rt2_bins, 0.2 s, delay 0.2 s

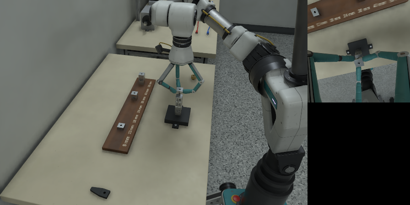R 397 -113 103, -1 2 -100, -84 -55 0, 25, tips 0 -19 167, 15 9 167, -17 10 167. Base. Camera 475 655 667, 1 -79 -61, -100 -2 0

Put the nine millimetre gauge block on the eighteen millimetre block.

0 128 128 125 128 128 128 240 128 128 128 128 128 128 128 128 128 128 128 128
